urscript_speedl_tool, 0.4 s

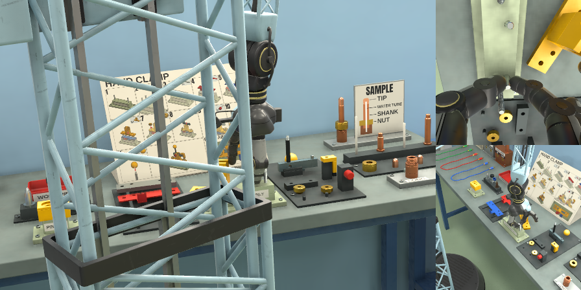R 49 514 1527, -4 99 10, -21 -10 97, 2, tips 0 -15 175, 30 97 175, 0 10 178, -30 95 176. Camera 585, -2 28 96, 100 7 0

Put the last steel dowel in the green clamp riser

speedl(in_tool([0.001, 0.001, 0.001, 0.00, 0.00, 0.00]), a=5)
rq_move(255)
set_thumb([0.000, 0.000, 0.000])
set_index([0.000, 0.000, 0.000])
set_middle([0.000, 0.012, 0.008])
set_ring([0.000, -0.004, 0.001])
